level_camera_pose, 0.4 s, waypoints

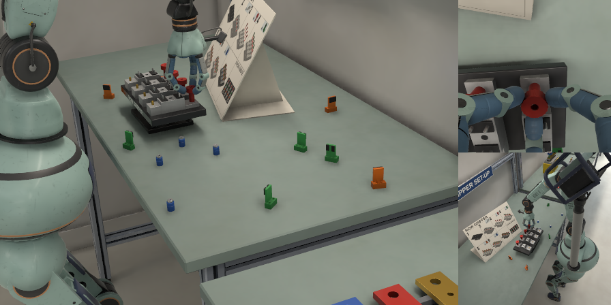R -130 616 1667, 0 100 0, -20 0 -98, 22, tips 0 -20 144, 16 11 144, -16 9 144. Base. Camera 724, -3 43 90, 100 6 0
R467654667500600500480500402022t500500500i500500500m500500500 B500500500

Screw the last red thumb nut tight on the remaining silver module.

R467654667500600500556500417035t500495502i507501503m494504503
